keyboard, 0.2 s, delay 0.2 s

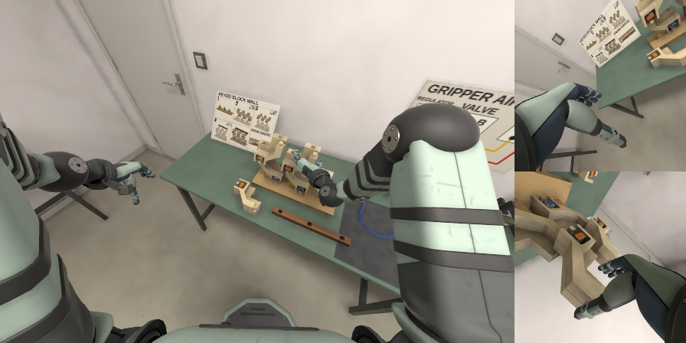R 195 456 469, 41 20 89, -91 1 42, 78, tips 13 -7 104, 17 82 106, 3 86 105, -10 86 102. L -325 397 293, 0 100 0, -2 0 -100, 79, tips 13 7 104, 17 -85 105, 3 -85 106, -11 -86 102. Base. Camera 726, 0 75 66, 100 0 0

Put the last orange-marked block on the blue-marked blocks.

R> a9 r15 s20 k6 j3
